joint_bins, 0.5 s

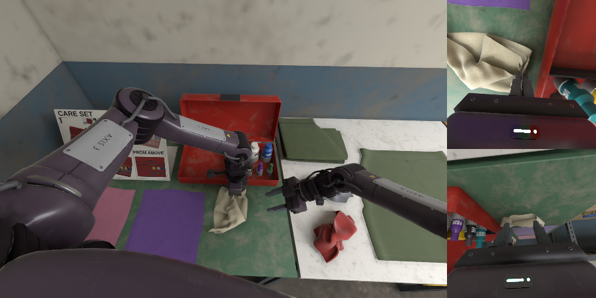R joints 65 36 -103 75 -39 29 26, 457 -56 72, -19 68 -71, -96 -26 0, 50. L joints 79 14 -123 73 -53 -1 77, 482 87 28, 0 0 -100, 96 26 0, 3. Torso joints 855. Base. Head 17 52. Camera 129 21 759, 59 18 -79, 30 -96 0

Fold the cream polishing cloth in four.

128 128 128 128 128 128 128 138 128 129 128 128 128 128 128 42 128 128 128 128 128 128
